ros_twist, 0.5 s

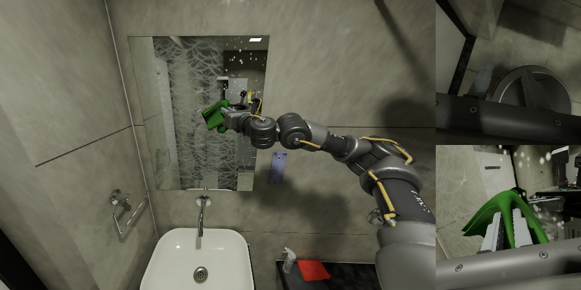R 651 -302 1587, 98 7 18, 7 -100 0, 16. L 247 196 719, 50 -18 -85, -34 -94 0, 44. Base. Head -24 22. Camera 131 -35 1673, 85 -38 -37, -41 -91 0

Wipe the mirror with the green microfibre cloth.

right_twist: {linear: {x: -0.002, y: 0.000, z: 0.242}, angular: {x: 0.02, y: -0.31, z: 0.01}}
right_gripper: {position: 0.009}
left_twist: {linear: {x: 0.000, y: 0.000, z: 0.000}, angular: {x: 0.00, y: 0.00, z: 0.00}}
left_gripper: {position: 0.044}
cmd_vel: {linear: {x: 0.000, y: 0.000}, angular: {z: 0.000}}
head: {pan: 0.00, tilt: 0.00}
